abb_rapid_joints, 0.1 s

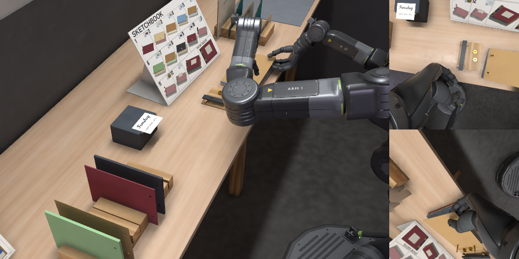R joints 35 14 -22 75 -146 68 -26, 636 -136 51, 75 60 -28, -15 -26 -95, 10, tips 15 34 125, 23 61 126, 4 56 124, -13 58 121, -28 59 109. L joints 72 41 -70 96 77 -90 121, 488 142 164, -13 -66 -74, -34 -68 66, 21, tips 15 -29 124, 20 -65 125, 4 -65 125, -13 -66 122, -27 -69 109. Torso joints 383. Base. Camera -339 1087 1016, 58 -48 -66, -64 -77 0
T_ROB_R: MoveAbsJ [34.5,13.9,-21.6,75.3,-146.2,67.9,-26.1], vmax, fine, tool0;
T_ROB_R: g_MoveTo 9.5;
T_ROB_R: Set_thumb [15.1,33.9,124.7];
T_ROB_R: Set_index [22.6,60.6,125.5];
T_ROB_R: Set_middle [4.4,56.3,123.6];
T_ROB_R: Set_ring [-13.0,58.4,121.5];
T_ROB_R: Set_little [-27.8,58.6,109.4];
T_ROB_L: MoveAbsJ [72.4,41.3,-70.0,95.9,77.1,-90.2,121.4], vmax, fine, tool0;
T_ROB_L: g_MoveTo 21.4;
T_ROB_L: Set_thumb [15.0,-28.8,124.0];
T_ROB_L: Set_index [20.4,-65.1,125.2];
T_ROB_L: Set_middle [3.7,-65.4,125.1];
T_ROB_L: Set_ring [-12.8,-66.0,121.8];
T_ROB_L: Set_little [-27.1,-68.6,108.7];
Set_torso [382.9];
Set_base [0.0,0.0,0.0];

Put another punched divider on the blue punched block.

T_ROB_R: MoveAbsJ [34.6,14.5,-21.3,76.0,-145.2,72.3,-23.6], vmax, fine, tool0;
T_ROB_R: g_MoveTo 14.4;
T_ROB_R: Set_thumb [15.1,32.9,124.7];
T_ROB_R: Set_index [21.5,60.9,125.5];
T_ROB_R: Set_middle [3.9,65.4,125.6];
T_ROB_R: Set_ring [-13.0,60.6,121.6];
T_ROB_R: Set_little [-27.8,63.3,109.4];
T_ROB_L: MoveAbsJ [73.2,49.2,-71.0,101.1,76.5,-91.0,122.5], vmax, fine, tool0;
T_ROB_L: g_MoveTo 21.6;
T_ROB_L: Set_thumb [15.0,-28.3,123.9];
T_ROB_L: Set_index [21.4,-65.1,125.2];
T_ROB_L: Set_middle [3.7,-65.8,125.1];
T_ROB_L: Set_ring [-12.8,-66.3,121.8];
T_ROB_L: Set_little [-27.2,-67.9,108.7];
Set_torso [382.0];
Set_base [0.1,-0.2,0.0];
